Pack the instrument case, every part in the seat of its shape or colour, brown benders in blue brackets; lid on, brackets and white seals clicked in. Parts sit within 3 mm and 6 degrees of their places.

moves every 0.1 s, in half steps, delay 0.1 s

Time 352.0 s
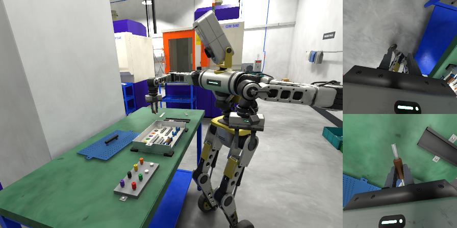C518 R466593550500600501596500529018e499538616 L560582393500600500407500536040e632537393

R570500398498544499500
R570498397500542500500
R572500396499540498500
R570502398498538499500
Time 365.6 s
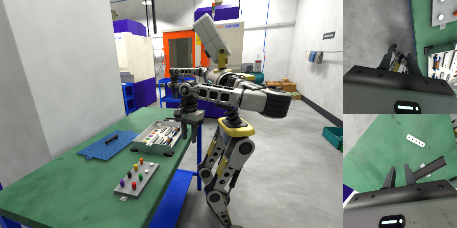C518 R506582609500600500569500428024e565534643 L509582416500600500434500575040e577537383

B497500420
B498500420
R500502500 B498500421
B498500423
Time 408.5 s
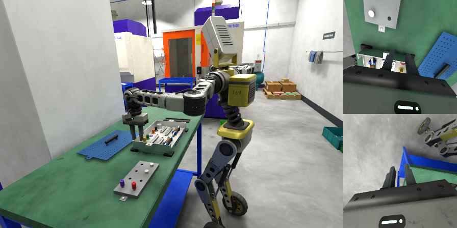C518 R587582635500600500508500400024e657534622 L452591438500600501406500534030e517540407

L484500370
L484502370
L482506372e486500504
L482520379e471504508
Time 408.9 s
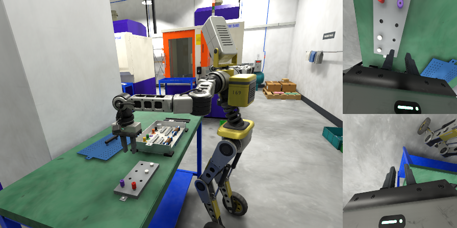C518 R587582635500600500508500400024e657534622 L449591409500600501406500534030e521539406

L485534390e468500511
L489542426496500501500e470506510
L493544465e481508507
L494528487
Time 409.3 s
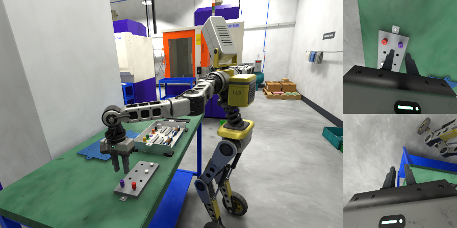C518 R587582635500600500508500400024e657534622 L446597386500600501406500534030e515540408

hold
hold
hold
L499516502
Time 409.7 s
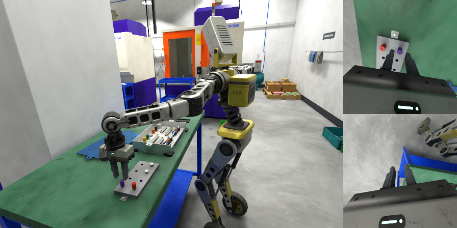C518 R587582635500600500508500400024e657534622 L446601384500600500406500534030e514541408

L499532502
L498534501
L500528500
L500516500
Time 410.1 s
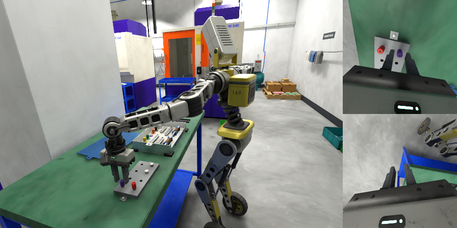C518 R587582635500600500508500400024e657534622 L446606385500600500406500534030e513541408

hold
hold
L500500500500500500470
hold
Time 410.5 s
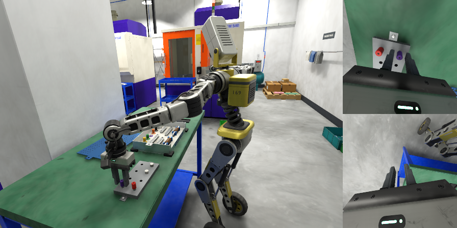C518 R587582635500600500508500400024e657534622 L446608385500600500406500534030e513542409

hold
hold
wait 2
L501478502
L500456508
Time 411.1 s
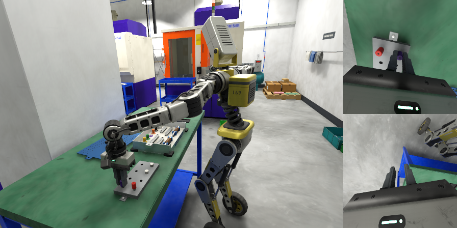C518 R587582635500600500508500400024e657534622 L446608385500600500406500534014e513542409

L503438536
L511430565502500501500
L515442595503500503500
L519466617
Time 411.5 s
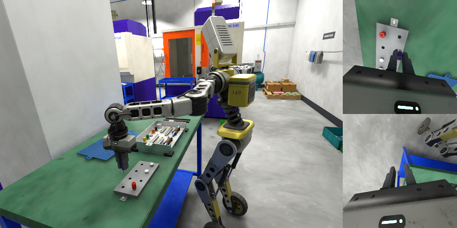C518 R587582635500600500508500400024e657534622 L447594395498600500406498534014e518540406

L520486629502500501500e521506494
L519496632503500503500e510508497
L519500634503500503500e502506499
L521500633503500503500e490504503
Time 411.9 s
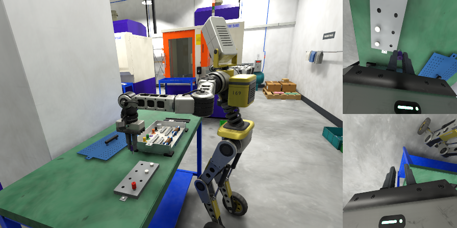C518 R587582635500600500508500400024e657535622 L451591423496600501406496534014e523540405

L519502634503500503500e475498507
L519502634505500503500e460498513
L520502636505500503500e452498515
L519502634503500505500e438494525
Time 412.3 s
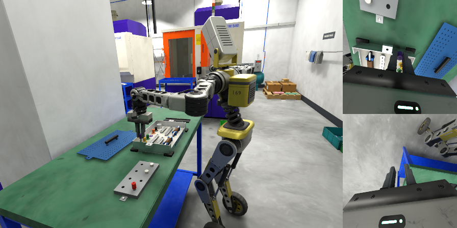C518 R587582635500600500508500400024e657534622 L455591452492600502406492533014e518540406

L521504633503500503500e428492532
L520510631503500503500
L518528621
L516544606502500501500
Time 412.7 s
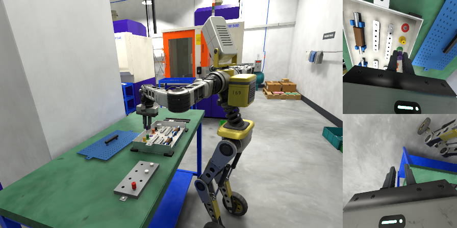C518 R587582635500600500508500400024e657534622 L460593481489599503406489533014e502538414

L509552566
L505550526
L501530504
L499510498
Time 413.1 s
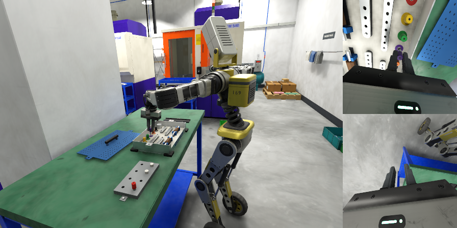C518 R587582635500600500508500400024e657534622 L462603492489599504406488533014e491537423

hold
hold
L499504498
L499506498
L500506500
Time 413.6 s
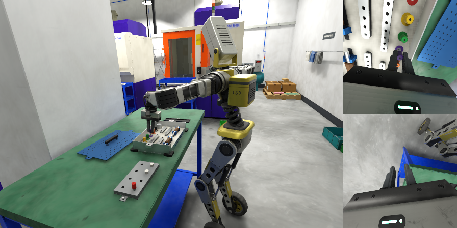C518 R587582635500600500508500400024e657534622 L462604492489599504406488533014e491537423

L500506500
L502504499
L502502499
L500504500497500495500
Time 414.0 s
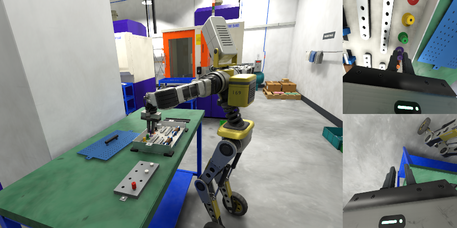C518 R587582635500600500508500400024e657534622 L462605492489599504406488533014e491537423

L498506501495500489500
L496508501494500485500
L496510501496500485500
L498510501
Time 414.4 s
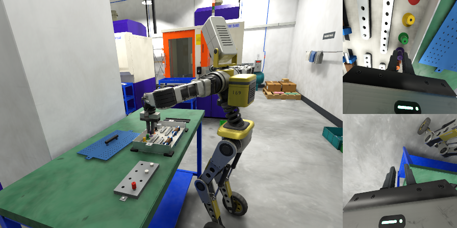C518 R587582635500600500508500400024e657534622 L461607492496600501406496533014e488537425

L498510501
hold
hold
hold
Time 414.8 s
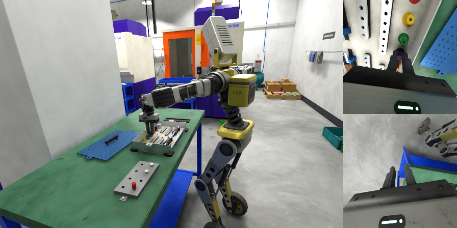C518 R587582635500600500508500400024e657534622 L461608492500600500406500533014e487537427

L500502500500500500514
L500502500500500500509
hold
hold
hold
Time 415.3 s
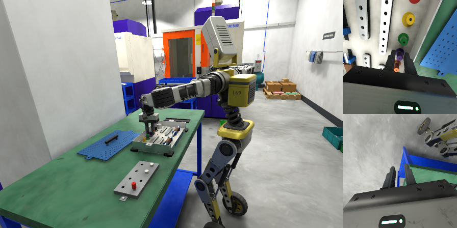C518 R587582635500600500508500400024e657534622 L461608492500600500406500533023e487538427

hold
L499472496
L500444485500500500507
L498428453
L497430418
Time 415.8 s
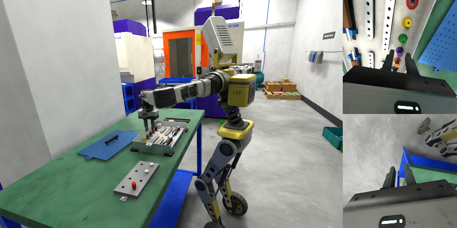C518 R587582635500600500508500400024e657534622 L461600490500600500406500534030e488537425

L498450391
L498474376e589514445
L497490371e590518451
L495498371e581516464
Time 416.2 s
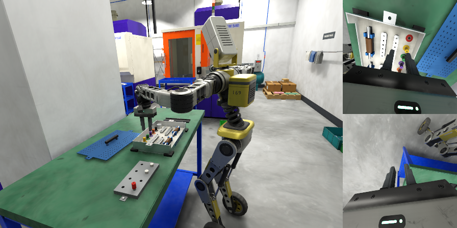C518 R587582635500600500508500400024e657534622 L460591465500600501406500533030e505538412

L495500371e577514471
L497500371e565512481
L497500371498500501500
L496502369
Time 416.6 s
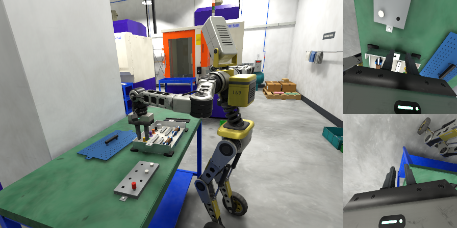C518 R587582635500600500508500400024e657534622 L459591437500600501406500533030e522541405

L495500371
L495500371e520502497
L495502371e510504499
L495506373e498498501
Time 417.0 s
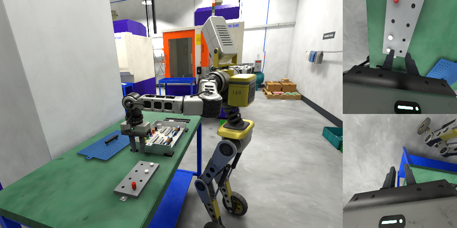C518 R587582635500600500508500400024e657534622 L458591408500600501406500533030e530541404

L495520379e484498502
L494534392e474506505
L495544427e476506504
L497544466
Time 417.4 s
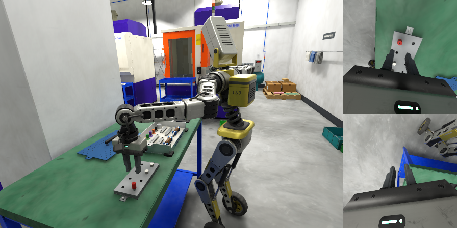C518 R587582635500600500508500400024e657534622 L458596383500600501406500533030e527542404

L497526488
hold
hold
hold
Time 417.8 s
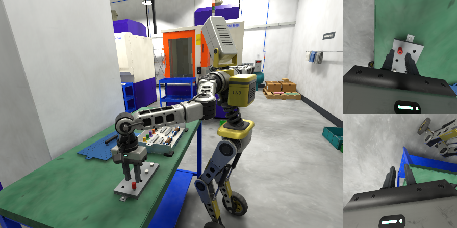C518 R587582635500600500508500400024e657534622 L458601380500600500406500533030e525543405

L499516502
L499532502
L498534501
L500528500
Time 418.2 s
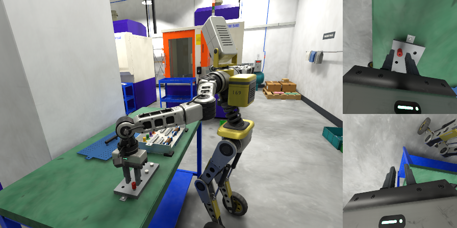C518 R587582635500600500508500400024e657534622 L457605381500600500406500533030e525543405

L500516500
hold
hold
L498500501500500500470
L500500500
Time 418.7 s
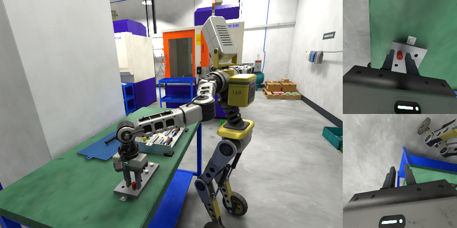C518 R587582635500600500508500400024e657534622 L457608380500600500406500533030e525544405

L500500500
hold
hold
hold
L500480500
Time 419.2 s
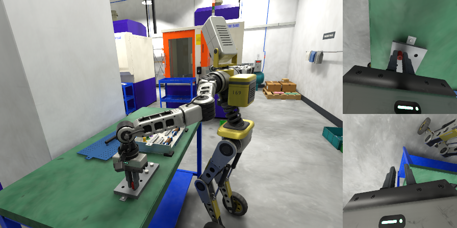C518 R587582635500600500508500400024e657534622 L457608380500600500406500533014e525544405

L499454504
L499428521501500502500
L498412540501500502500
L494418572501500502500e514488496
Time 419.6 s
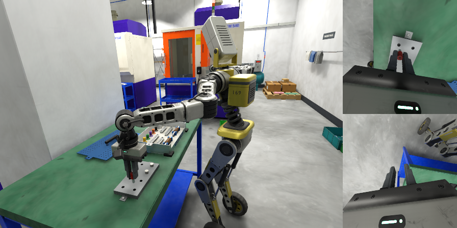C518 R587582635500600500508500400024e657534622 L457596384499600500406499533014e526542404

L492438603503500503500e510498497
L491464622503500503500e504502499
L493484628503500503500e496506501
L491496631503500503500e488508503
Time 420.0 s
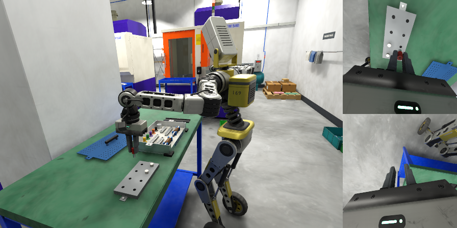C518 R587582635500600500508500400024e657535622 L455585406496600500406496533014e529540404

L490500633505500505500
L490502633505500505500
L490506633503500505500
L492516633503500503500
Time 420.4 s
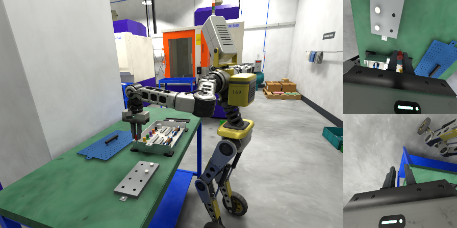C518 R587582635500600500508500400024e657534622 L453585435492600503406492533014e525541405

L492528626503500503500e437496521
L491554606503500503500e444498521
L493576583503502503500e455494518
L498574548e471496514
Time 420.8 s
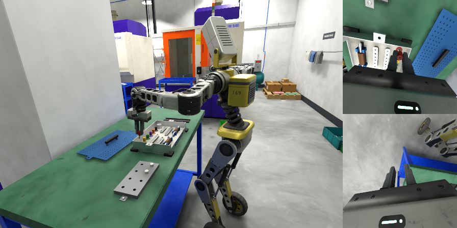C518 R587582635500600500508500400024e657535622 L452593460489599504406489533014e512539409

L499558519502500501500
L499532504
hold
hold
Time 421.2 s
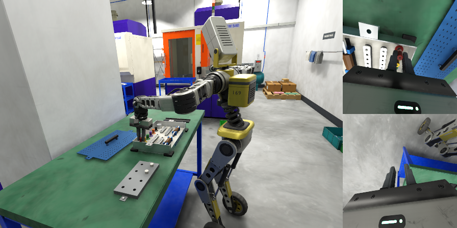C518 R587582635500600500508500400024e657535622 L451604464489599505406488533014e508539411

hold
L500504500
L500508500498500501500
L500508500
L502506499
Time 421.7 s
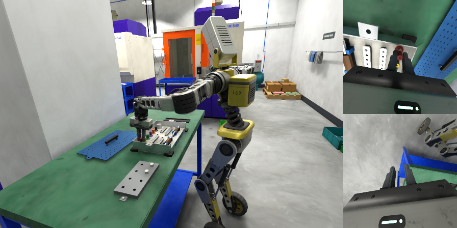C518 R587582635500600500508500400024e657535622 L451605464488599504406488533014e508539411

hold
L503502497
L499504498498500494500
L498506501496500486500
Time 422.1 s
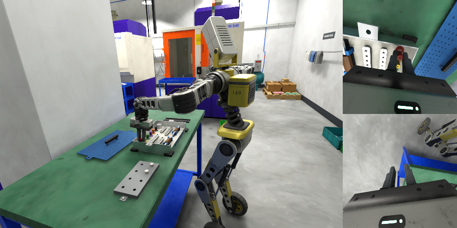C518 R587582635500600500508500400024e657535622 L452605464488599504406488533014e508539411

L496508501494500485500
L496510501494500487500
L498510501498500492500
L498510501
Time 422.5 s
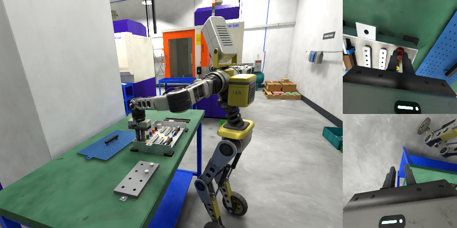C518 R587582635500600500508500400024e657535622 L451607464498600501406498533014e502538414

hold
hold
hold
L500502500500500500514
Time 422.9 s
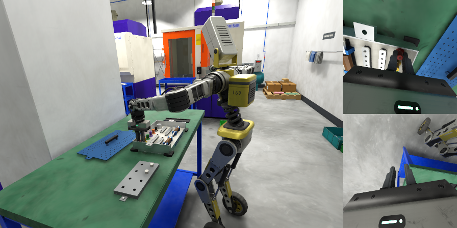C518 R587582635500600500508500400024e657535622 L451608464500600500406500533014e501538414

L500502500500500500509
hold
hold
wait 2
L500472500
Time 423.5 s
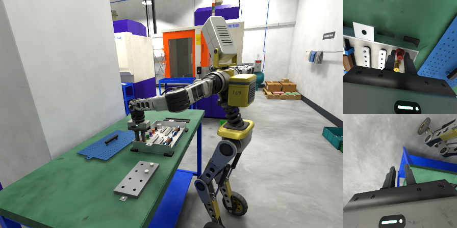C518 R587582635500600500508500400024e657535622 L451608464500600500406500534023e501538414

L498440501500500500511
L487410506500502500500
L468396513
L438408525499504498500
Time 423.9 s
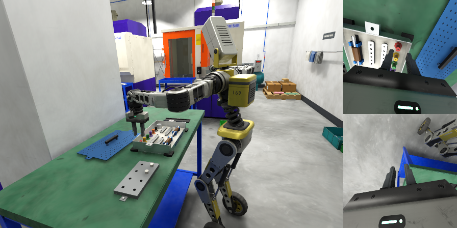C518 R587582635500600500508500400024e657535622 L449593465499600501406499534034e502538414

L410430536498506499500
L392460543498506501500
L384488545500504500500e422480589
L385518543500504500500e426484596
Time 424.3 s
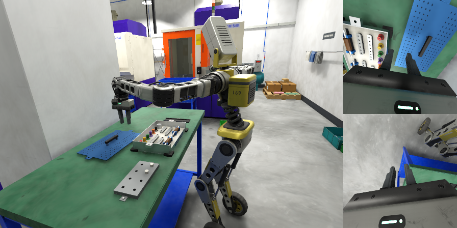C518 R587582635500600500508500400024e657535622 L429581473501600500407500538034e487535426

L391542541499506502500e434492602
L414574533
L440592522499504502500
L467584509
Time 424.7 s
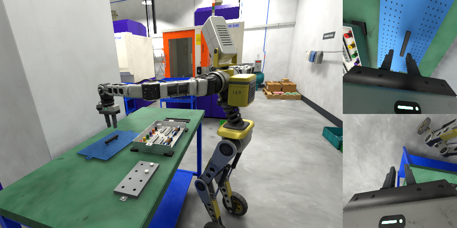C518 R587582635500600500508500400024e657534622 L408592481501600500409501541034e473534447

L488562501
L498534499
L499512498501500502500
hold
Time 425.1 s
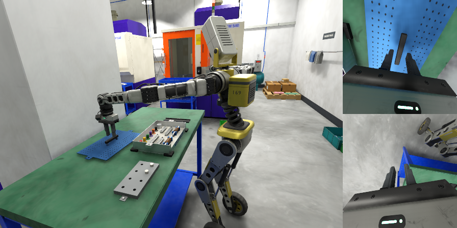C518 R587582635500600500508500400024e657534622 L405603482500600500409501542034e471539454

hold
hold
L500518500
L500534500
L498536501
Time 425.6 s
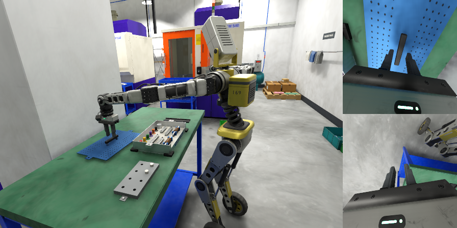C518 R587582635500600500508500400024e657534622 L405604482500600500409500542034e471539453

L498528501
L500516500
hold
hold
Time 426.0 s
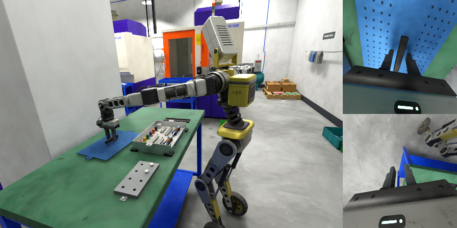C518 R587582635500600500508500400024e657534622 L405611482500600500409500542034e471542455

L500498500500500500466
hold
hold
hold
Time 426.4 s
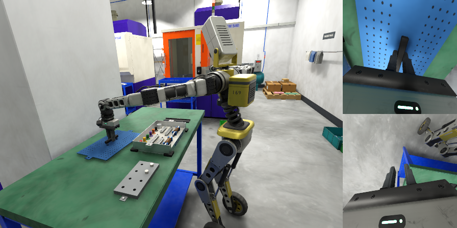C518 R587582635500600500508500400024e657534622 L405610482500600500409500542016e471542455

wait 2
L502478499
L506454500
L524426504
Re500502500 L547410506500498500500e522462444
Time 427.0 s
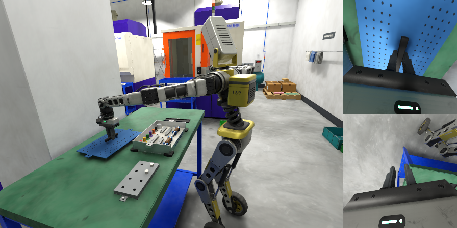C518 R587582635500600500508500400024e657534622 L406606482500600500409500542016e471540453

L578422506500496500500e534470427
L604448510502496499500e543488420
L617470510502496499500e548496425
L620486509499496498500
